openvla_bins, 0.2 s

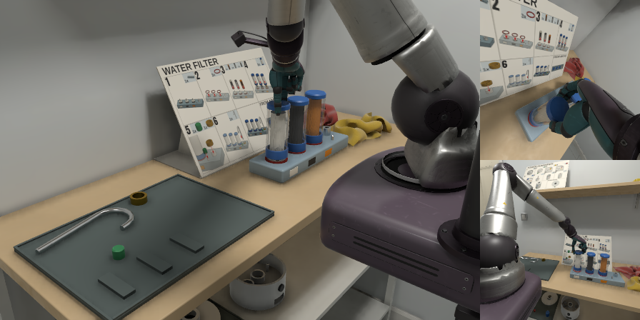R 95 -133 1081, -1 92 39, 17 -38 91, 49, tips 14 15 124, 23 79 125, 5 78 126, -10 43 56, -22 41 51. Base. Camera 484, 0 -92 -39

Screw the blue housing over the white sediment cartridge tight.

128 128 128 128 128 128 90 126 112 134 128 136 130 128 135 131 128 128 128 128 128 128 128 128 128
